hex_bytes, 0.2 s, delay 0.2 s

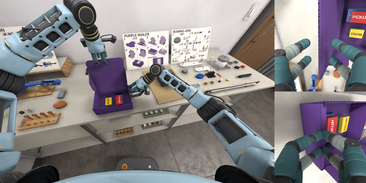R -34 466 370, -64 76 -12, -74 -65 -16, 0, tips 18 -1 129, 19 9 131, -19 8 132, -19 -4 129. L -185 261 438, -7 94 34, 19 34 -92, 36, tips 19 27 131, 19 -25 131, -19 -25 131, -19 25 130. Base. Head 0 50. Camera 547, 0 77 64, 100 0 0

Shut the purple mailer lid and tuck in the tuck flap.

800800800800800800FFF800800800800800800800800800800800800800800800800800800EFB8007A87C980088A7AF80088B7AF8007767AF800800800800800
